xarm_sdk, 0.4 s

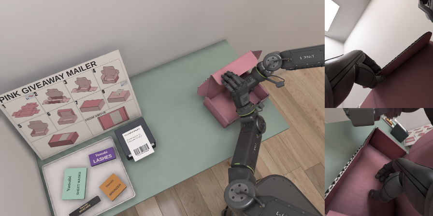R 572 -41 795, -5 3 -100, 20 98 2, 29, tips 13 19 104, 18 60 106, 4 60 105, -10 61 102, -23 62 92. L 624 34 964, 100 -3 -8, -8 1 -100, 3, tips 13 -34 103, 15 -50 107, 3 -50 106, -12 -50 106, -22 -44 92. Base. Camera 372 501 1738, 34 -24 -91, -58 -81 0
right.set_servo_cartesian([572.2, -41.0, 794.8, 179.1, -2.9, 168.5])
right.set_gripper_position(304)
right.move_thumb(13.2, 18.6, 104.1)
right.move_index(17.7, 60.4, 105.6)
right.move_middle(3.6, 59.6, 104.8)
right.move_ring(-10.1, 60.8, 102.2)
right.move_little(-23.1, 62.4, 92.1)
left.set_servo_cartesian([624.3, 33.9, 964.5, -94.8, 0.4, -91.8])
left.set_gripper_position(37)
left.move_thumb(13.4, -34.0, 103.2)
left.move_index(15.4, -49.9, 106.9)
left.move_middle(3.3, -50.3, 106.0)
left.move_ring(-11.5, -49.8, 106.2)
left.move_little(-22.4, -44.5, 91.7)
base.move(0.0, 0.0, 0.0)

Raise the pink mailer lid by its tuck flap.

right.set_servo_cartesian([571.2, -41.4, 788.3, 179.0, -2.9, 168.5])
right.set_gripper_position(341)
right.move_thumb(13.2, 17.1, 104.3)
right.move_index(17.7, 60.7, 105.6)
right.move_middle(3.5, 62.2, 105.8)
right.move_ring(-10.2, 60.6, 102.1)
right.move_little(-23.2, 62.3, 92.1)
left.set_servo_cartesian([595.0, 35.6, 987.1, -95.1, 0.2, -91.8])
left.set_gripper_position(319)
left.move_thumb(13.2, -17.0, 104.3)
left.move_index(15.9, -63.7, 105.6)
left.move_middle(3.2, -63.4, 105.5)
left.move_ring(-10.3, -64.6, 103.3)
left.move_little(-22.4, -65.2, 91.4)
